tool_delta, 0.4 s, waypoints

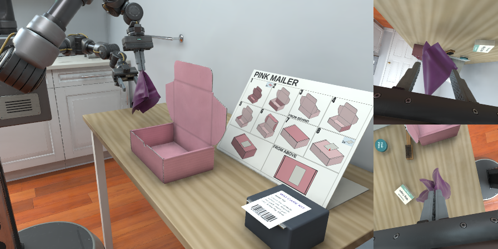R -179 178 1163, 15 95 -27, -88 0 -48, 2. L -247 284 1289, 43 47 -77, 88 0 48, 60. Base. Camera 425, 0 34 94, 100 0 0

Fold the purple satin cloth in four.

R500500500500500500498 L500500500 B500500500
